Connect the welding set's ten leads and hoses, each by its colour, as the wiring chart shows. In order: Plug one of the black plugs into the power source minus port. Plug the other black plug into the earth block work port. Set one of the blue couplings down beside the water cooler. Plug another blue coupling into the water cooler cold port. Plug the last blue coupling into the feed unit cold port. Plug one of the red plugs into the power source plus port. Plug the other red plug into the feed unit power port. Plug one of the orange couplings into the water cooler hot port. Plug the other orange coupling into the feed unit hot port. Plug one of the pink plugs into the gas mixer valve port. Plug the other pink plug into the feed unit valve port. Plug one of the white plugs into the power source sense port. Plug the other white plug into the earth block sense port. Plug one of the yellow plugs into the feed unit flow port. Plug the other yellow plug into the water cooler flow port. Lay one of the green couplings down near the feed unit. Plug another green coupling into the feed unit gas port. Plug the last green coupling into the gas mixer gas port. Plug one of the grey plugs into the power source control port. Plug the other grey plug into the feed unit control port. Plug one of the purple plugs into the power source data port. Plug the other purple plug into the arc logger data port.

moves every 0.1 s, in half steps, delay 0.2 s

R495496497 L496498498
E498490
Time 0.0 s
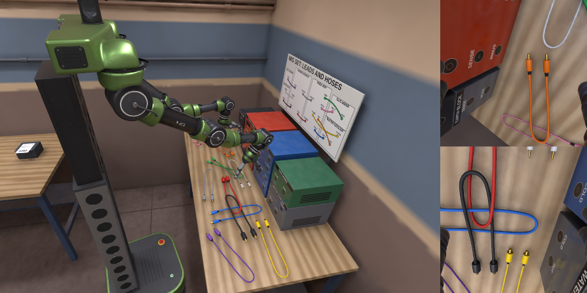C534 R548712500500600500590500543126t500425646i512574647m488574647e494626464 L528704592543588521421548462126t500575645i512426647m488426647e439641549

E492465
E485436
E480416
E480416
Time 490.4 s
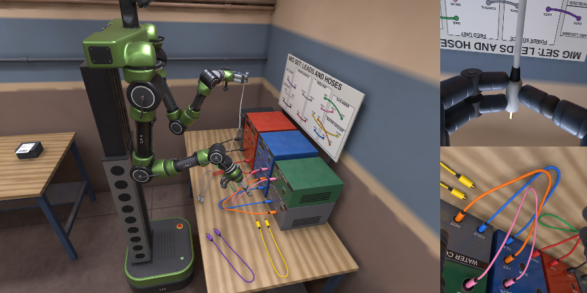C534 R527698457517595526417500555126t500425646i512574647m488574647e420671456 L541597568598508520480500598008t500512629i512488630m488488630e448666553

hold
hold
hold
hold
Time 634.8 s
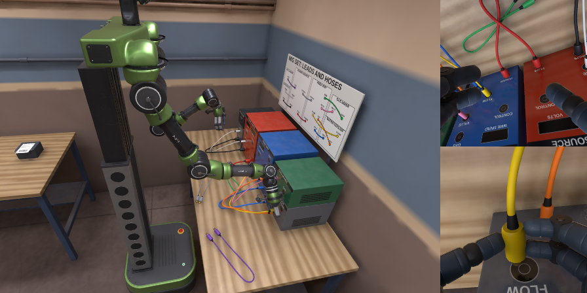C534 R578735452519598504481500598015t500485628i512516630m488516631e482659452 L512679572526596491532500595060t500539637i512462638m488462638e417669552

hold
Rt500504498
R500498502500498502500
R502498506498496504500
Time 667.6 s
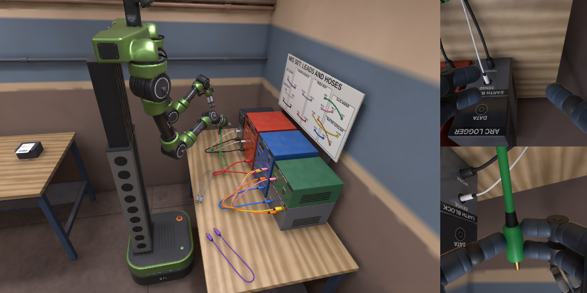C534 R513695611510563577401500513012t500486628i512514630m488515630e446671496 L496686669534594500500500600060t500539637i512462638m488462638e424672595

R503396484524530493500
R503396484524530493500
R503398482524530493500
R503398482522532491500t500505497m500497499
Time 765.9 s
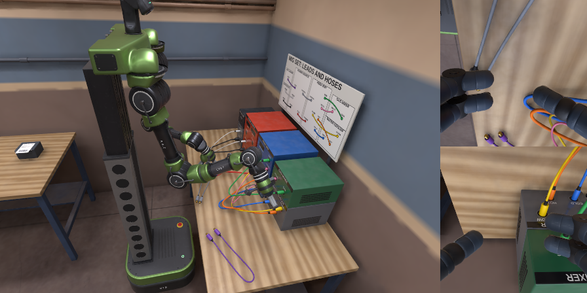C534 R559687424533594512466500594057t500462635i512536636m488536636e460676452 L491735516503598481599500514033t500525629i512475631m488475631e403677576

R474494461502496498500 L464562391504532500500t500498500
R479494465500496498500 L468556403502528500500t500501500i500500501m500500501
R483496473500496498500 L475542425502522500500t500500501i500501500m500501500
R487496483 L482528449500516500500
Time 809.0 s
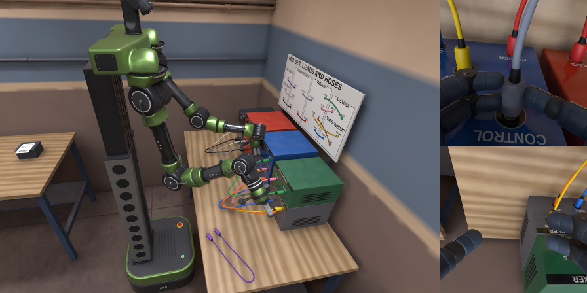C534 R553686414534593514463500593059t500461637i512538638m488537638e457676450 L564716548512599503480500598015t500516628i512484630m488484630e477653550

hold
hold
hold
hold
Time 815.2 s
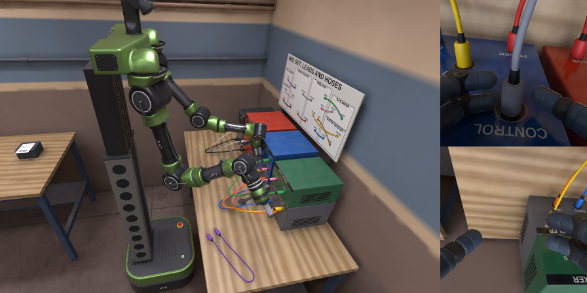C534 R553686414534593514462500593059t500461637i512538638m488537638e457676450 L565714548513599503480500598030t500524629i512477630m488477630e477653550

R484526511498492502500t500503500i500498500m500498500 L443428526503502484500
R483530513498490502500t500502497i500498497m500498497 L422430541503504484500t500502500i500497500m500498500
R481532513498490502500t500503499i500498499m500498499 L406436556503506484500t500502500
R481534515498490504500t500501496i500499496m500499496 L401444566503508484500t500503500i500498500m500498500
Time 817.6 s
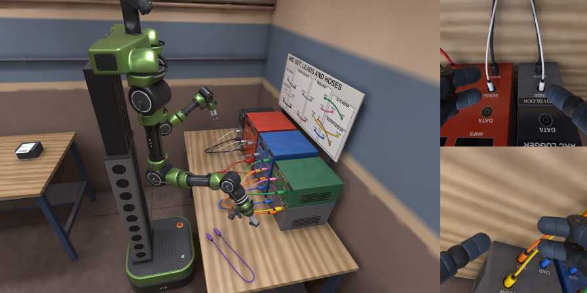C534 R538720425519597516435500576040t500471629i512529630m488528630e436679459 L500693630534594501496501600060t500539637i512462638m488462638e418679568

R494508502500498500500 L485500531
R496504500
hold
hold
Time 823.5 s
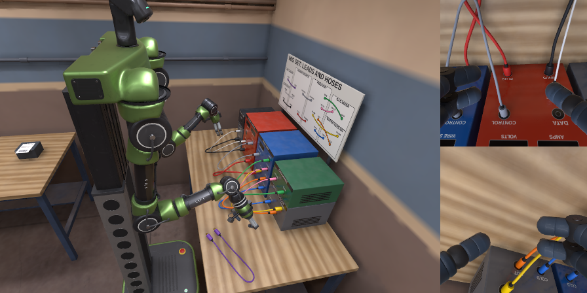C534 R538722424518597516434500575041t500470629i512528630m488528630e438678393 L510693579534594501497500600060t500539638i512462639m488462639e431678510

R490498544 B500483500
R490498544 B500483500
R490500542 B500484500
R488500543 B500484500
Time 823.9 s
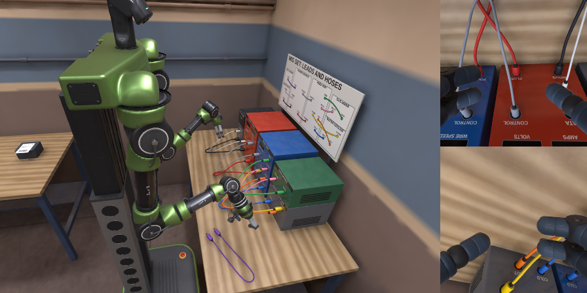C534 R538722424518597516434500575041t500470629i512528630m488528630e442678386 L511693572534594501497500600060t500539638i512462639m488462639e433678503

R490498542 B500484500
R490498542 B500484500
R490498540 B500484500
R490500538 B500485500
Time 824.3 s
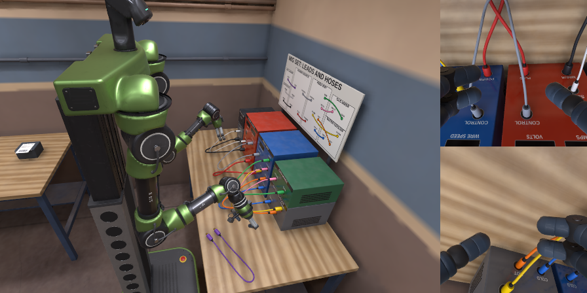C534 R538722424518597516434500575041t500470629i512528630m488528630e446678379 L513693565534594501497500600060t500539638i512462639m488462639e434678496

R490500538 B500485501
R490498538 B500485500
R490498538 B500486500
R491498536 B500487500
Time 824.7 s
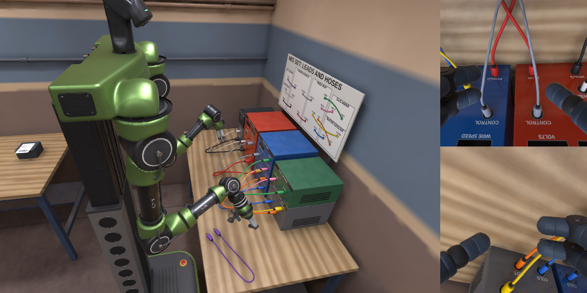C534 R538722424518597516433500575041t500470629i512528630m488528630e450678374 L514693558534594501496500600060t500539638i512462639m488462639e436678489

R491500536 B500487500
R491500534 B500487500
R491498532 B500487500
R491498530 B500488500
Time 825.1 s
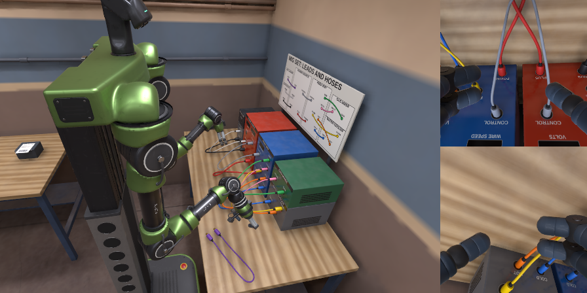C534 R538722424518597516434500575041t500470629i512528630m488528630e453679370 L515693552534594501497500600060t500539638i512462639m488462639e437678484

R491498528 B500488500
R491500530 B500489500
R493498528 B500489500
R493498528 B500490500
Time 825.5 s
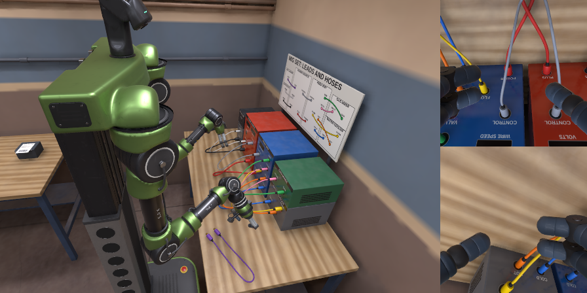C534 R538722424518597516433500575041t500470629i512528630m488528630e456679367 L516693547534594501496500600060t500539638i512462639m488462639e438678479

R493500524 B500491500
R493500522 B500491500
R493498522 B500491500
R495498520 B500492500
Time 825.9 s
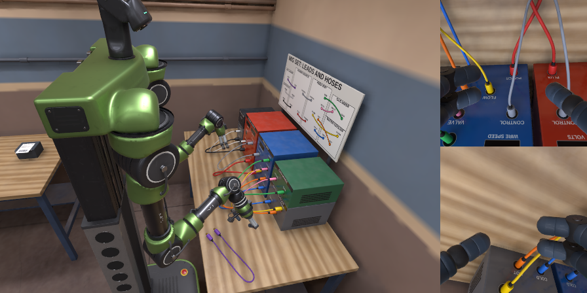C534 R538722424518597516434500575041t500470629i512528630m488528630e459679365 L517693543534594501496500600060t500539638i512462639m488462639e439678475

R495498518 B500493500
R495500518 B500494500
R495500516 B500494500
R495500514 B500494500
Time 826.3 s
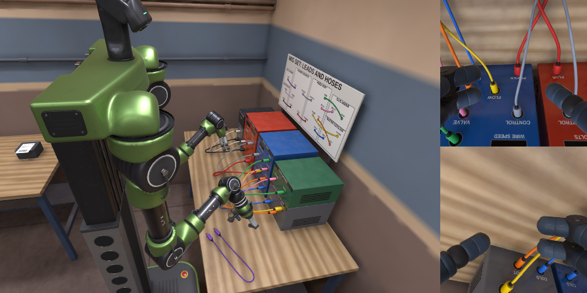C534 R538722424518597516433500575041t500470629i512528630m488528630e461679363 L518693540534594501496500600060t500539638i512462639m488462639e439678471

R494498512 B500495500
R496498510 B500496500
R496498510 B500497500
R496498508 B500497500
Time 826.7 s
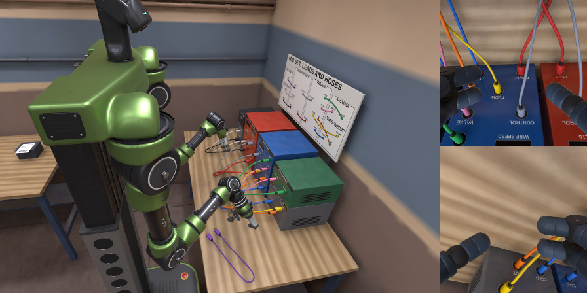C534 R538722425518597516434500575041t500470629i512528630m488528630e462678362 L518693537534594501497500600060t500539638i512462639m488462639e440678469

R496498506
B500498500
R498500502
R498500500
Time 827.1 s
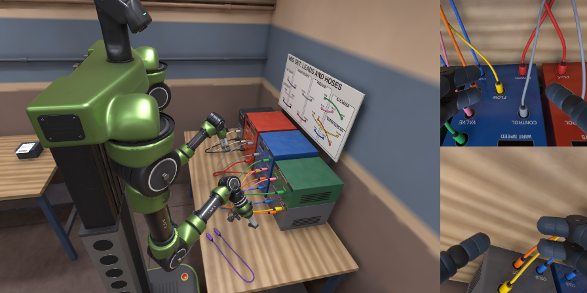C534 R538722425518597516433500575041t500470629i512528630m488528630e463678362 L518693536534594501496500600060t500539638i512462639m488462639e440678468

hold
hold
R496500500500496500500t500501500
R492502500500492500500t500501500
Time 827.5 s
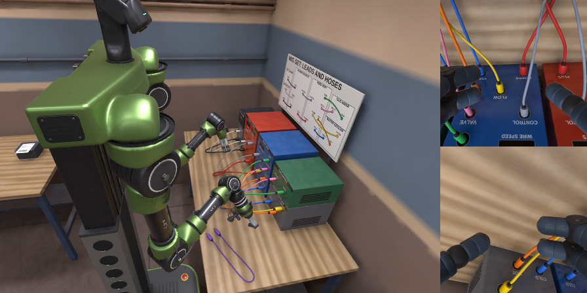C534 R538722425518597516433500575041t500470629i512528630m488528630e463678362 L519693536534594501497500600060t500539638i512462639m488462639e440678468

R488508502500484500500t500503499i500498499m500498499
R482514505500478500500t500501500i500499500m500499500
R476520507498470500500t500502500i500498500m500498500
R472522511498464502500t500499501i500500501m500501501
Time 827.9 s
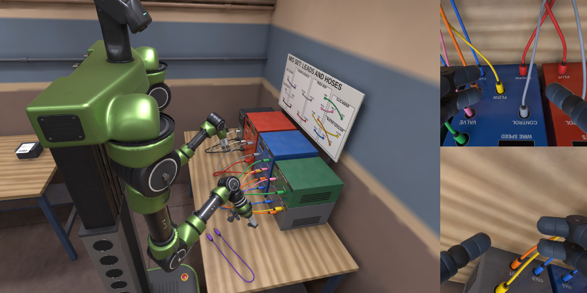C534 R537723426517597517430500571038t500472629i512528630m488527630e462679361 L519693536534594501497500600060t500539638i512462639m488462639e440678468

R470524513498460502500t500502500i500499500m500499500
R470526513500458502500t500500501m500500501
R470526513500458500500i500499500m500499500
R468526511500458500500t500501500
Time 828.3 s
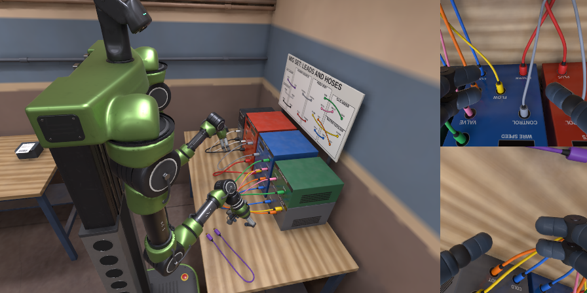C534 R532726428513597518417500556037t500473629i512527631m488527630e459679357 L518693536534594501497500600060t500539638i512462639m488462639e440678468

R468526511498458500500t500501500i500499500m500499500
R468526513498458500500
R468526513498458500500i500499500m500499500
R467526513498458500500t500501500
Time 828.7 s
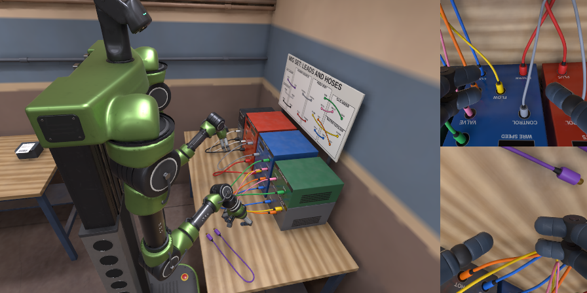C534 R528731430508598520406500535036t500474630i512526630m488526631e457679354 L518693536534594501497500600060t500539638i512462639m488462639e440678468

R466524511498458500500i500499500m500499500
R468524511498458500500
R468526511500458500500i500499500m500499500
R470528513500458500500t500501500
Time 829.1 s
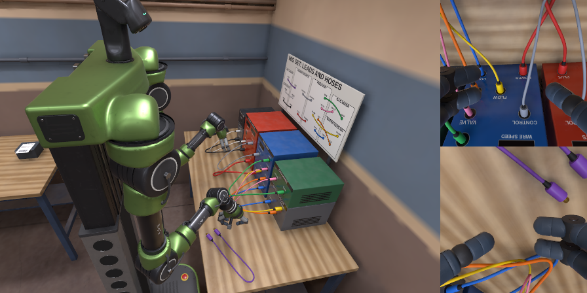C534 R523735432503598520401500512034t500474630i512525630m488525631e455678351 L518693536534594501497500600060t500539638i512462639m488462639e440678468

R470530513500458500500i500499500m500499500
R470532511498458500500m500499500
R470534509498458500500
R472538509498458500500
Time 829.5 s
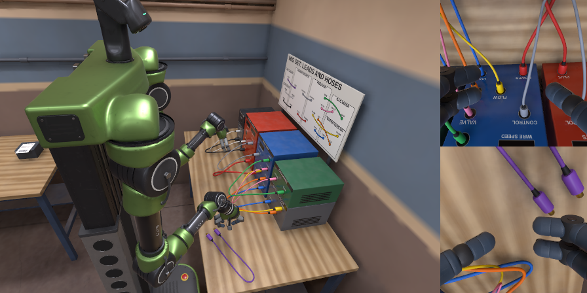C534 R518740434498598519401500489032t500475630i512524630m488525631e454678350 L518693536534594501497500600060t500539638i512462639m488462639e440678468

R472540509498458500500i500499500m500499500
R472540509498458498500t500501500i500500501
R472540509498458498500t500503499i500498500m500498500
R472538509500460498500t500501500i500499500m500499500
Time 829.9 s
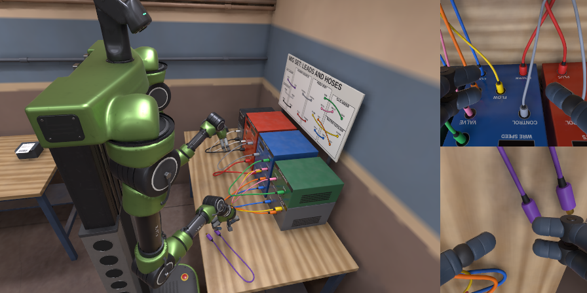C534 R513746436494599516406500466031t500475630i512524630m488524631e454678349 L518693536534594501497500600060t500539638i512462639m488462639e440678468

R474536509500462500500
R476532509500466500500
R482524507500474500500t500499500
R486518505500482500500
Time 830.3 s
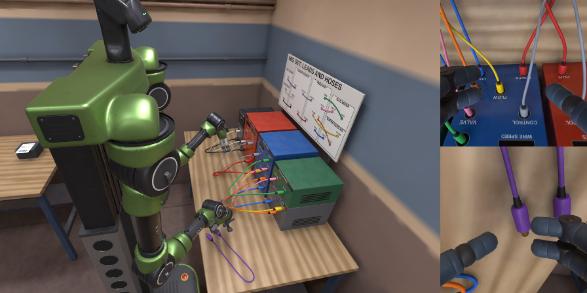C534 R509752438491599513416500446029t500477629i512523631m488523630e454678350 L518693536534594501497500600060t500539638i512462639m488462639e440678468

hold
R496504500500494500500
hold
hold
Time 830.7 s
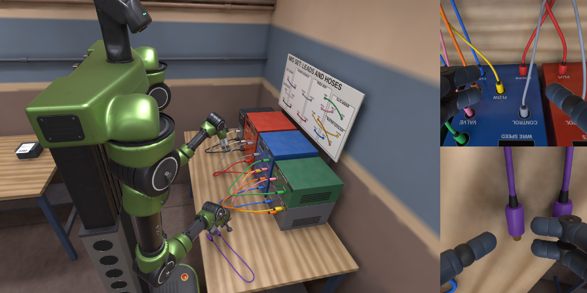C534 R507755439490599512422500438030t500476629i512523631m488523630e455678350 L518693536534594501497500600060t500539638i512462639m488462639e440678468

hold
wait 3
R500500496
hold
hold
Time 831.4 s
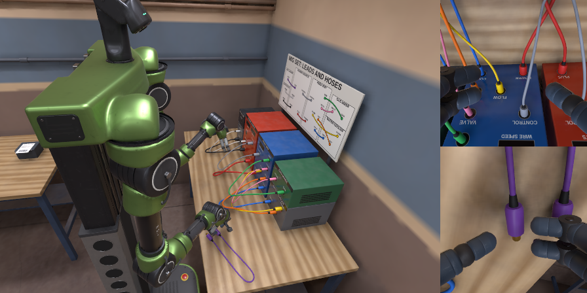C534 R507755439490599512422500437030t500476629i512523631m488523630e455678350 L518693536534594501497500600060t500539638i512462639m488462639e440678468

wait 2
R498500500
R500504500
R500508500500502498500
R500510500
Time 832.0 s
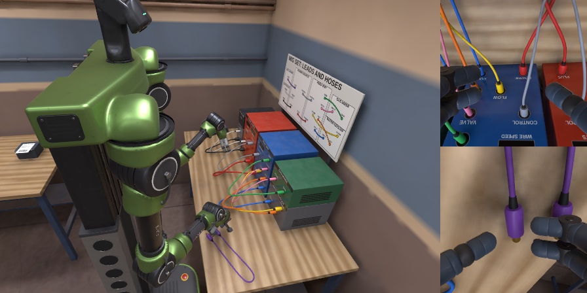C534 R507756439490599512422500437030t500476629i512523631m488523630e455678350 L518693536534594501497500600060t500539638i512462639m488462639e440678468

R500512500
R500512500500502500500
R500512500
R502510500
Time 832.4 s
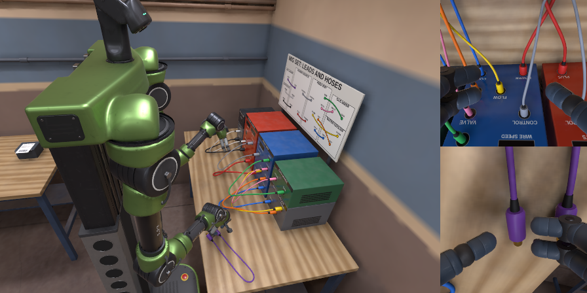C534 R508758439491599512422500438030t500476629i512523631m488523630e455678351 L518693536534594501497500600060t500539638i512462639m488462639e440678468

R502510498
R502512498500502500500
R500512498
R500512500
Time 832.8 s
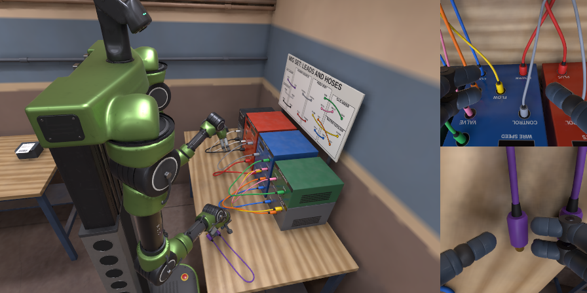C534 R508759439490599512421500439030t500476629i512523631m488523630e455678351 L518693536534594501497500600060t500539638i512462639m488462639e440678468

R500510500
R502508502
R504506502
R506504502
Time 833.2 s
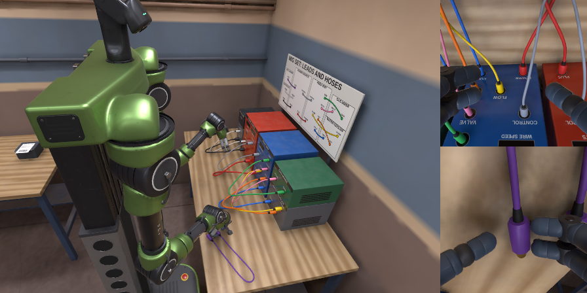C534 R508761439490599512421500439030t500476629i512523631m488523630e456678352 L518693536534594501497500600060t500539638i512462639m488462639e440678468

R506504504
R506504504
R506504504
hold
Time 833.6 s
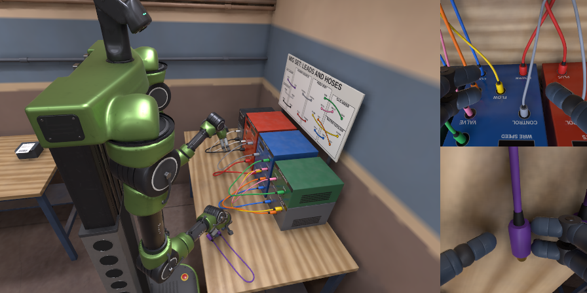C534 R510762440490599512421500439030t500476629i512523631m488523630e457679353 L518693536534594501497500600060t500539638i512462639m488462639e440678468

R502502500
R498502498
R498504498
hold
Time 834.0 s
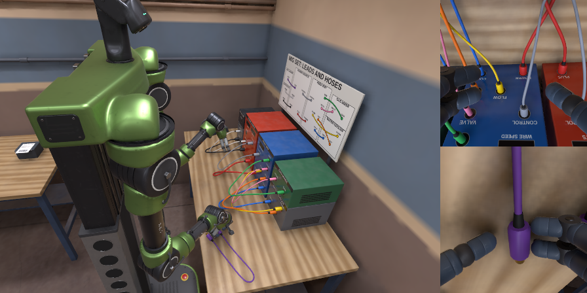C534 R510763440490599512421500439030t500476629i512523631m488523630e457679354 L518693536534594501497500600060t500539638i512462639m488462639e440678468

R498504498
hold
R498504498
R498506498
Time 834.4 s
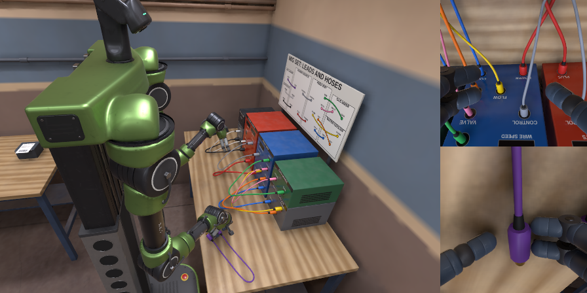C534 R510763440491599512421500439029t500476629i512523630m488523630e457679354 L518693536534594501497500600060t500539638i512462639m488462639e440678468

R498500498
R498498498i500500501
hold
Rt500500501
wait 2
R496502498500504500500t500502500i500498500m500498500
R492502500t500503499
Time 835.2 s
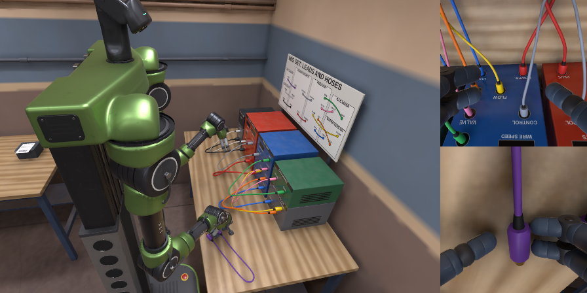C534 R510763440491599512421500439030t500476630i512523631m488523630e457679354 L518693536534594501497500600060t500539638i512462639m488462639e440678468

R492504498500504500500t500505498i500497499m500497499
R494502498t500506498i500496499m500496499
Rt500506498i500496499m500496499
Rt500505498i500496499m500496499
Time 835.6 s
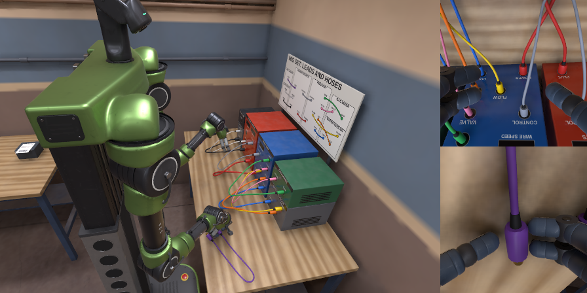C534 R509763440491599512420500441022t500480628i512520630m488520630e457679354 L518693536534594501497500600060t500539638i512462639m488462639e440678468

Rt500504498i500495499m500496499
Rm500496499
Rt500503500
hold
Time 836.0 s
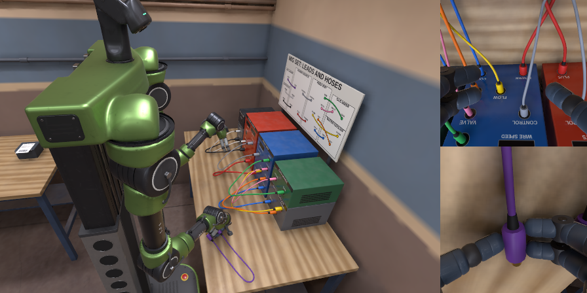C534 R509764440491599512419500441016t500484627i512517629m488517629e457679354 L518693536534594501497500600060t500539638i512462639m488462639e440678468

hold
R500492498502502500500
R502482494504504502500t500504498
R508460490508506504500
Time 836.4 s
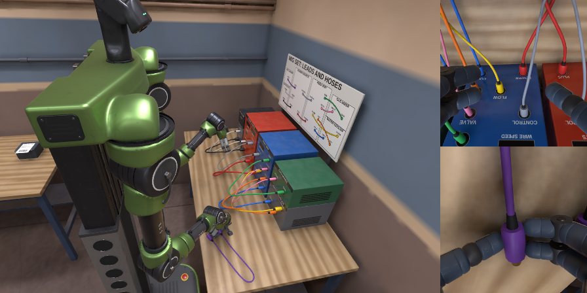C534 R509763440491599513419500441016t500484628i512516629m488516630e457679354 L518693536534594501497500600060t500539638i512462639m488462639e440678468

R513440485512510508500
R521422479516514509500
R527410475520516511500
R533402475521518513500
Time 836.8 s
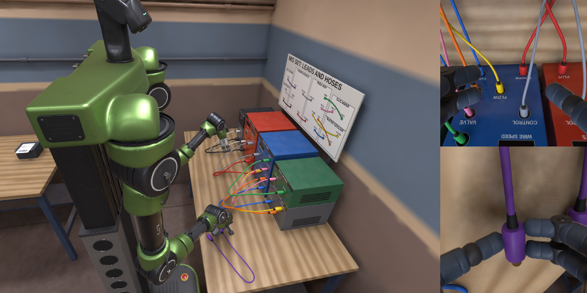C534 R511755438488598519416501445016t500484628i512516630m488517630e454678350 L518693536534594501497500600060t500539638i512462639m488462639e440678468

R537402473523520513500t500504498i500496499m500497499
R539402472522520511500t500505498m500496499
R539404470522520511500t500504498m500497499
R541404470522522509500i500497499
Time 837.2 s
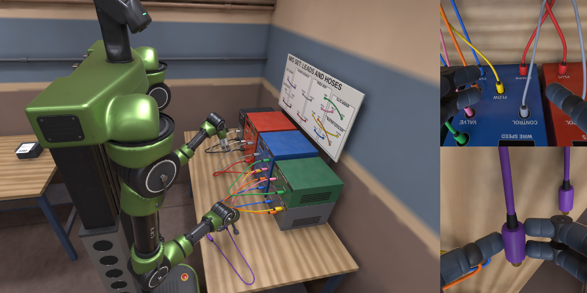C534 R517740435484593532411501454015t500484628i512516630m488516630e450678348 L518693536534594501497500600060t500539638i512462639m488462639e440678468

R543404468522522509500
R543406468524524509500
R543408468524526509500
R543412470524528507500
